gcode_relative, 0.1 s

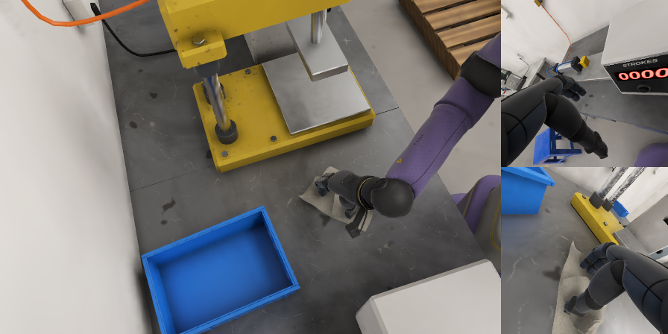R 269 -498 16, 0 -2 -100, -41 -91 2, 60, tips 18 0 106, 26 75 108, 7 75 108. L 353 -41 226, -8 0 -100, -100 0 8, 83, tips 17 11 104, 26 -92 107, 7 -92 107. Camera 618 -421 868, -35 -30 -89, -48 87 -11

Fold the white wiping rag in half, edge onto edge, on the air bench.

T1 G91 G1 X-0.2 Y3.4 Z-0.1 A0.0 B0.2 C3.9 S25.4
T1 M100 (thumb) -0.2 7.3 0.3
T1 M100 (index) 0.0 -6.2 -3.2
T1 M100 (middle) 0.0 -10.2 -3.2
